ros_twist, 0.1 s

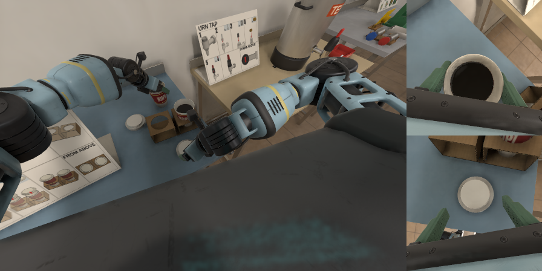R 376 -59 78, 42 27 -87, 52 -86 -2, 98. L 717 2 86, 42 -40 -82, -69 -73 0, 82. Base. Head -19 59. Camera 155 -23 523, 49 -17 -86, -33 -94 0

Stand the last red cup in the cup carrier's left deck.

right_twist: {linear: {x: 0.000, y: 0.000, z: 0.000}, angular: {x: 0.00, y: 0.00, z: 0.00}}
right_gripper: {position: 0.098}
left_twist: {linear: {x: -0.001, y: -0.003, z: 0.050}, angular: {x: 0.00, y: 0.00, z: 0.00}}
left_gripper: {position: 0.077}
cmd_vel: {linear: {x: 0.000, y: 0.000}, angular: {z: 0.00}}
head: {pan: 0.00, tilt: 0.00}
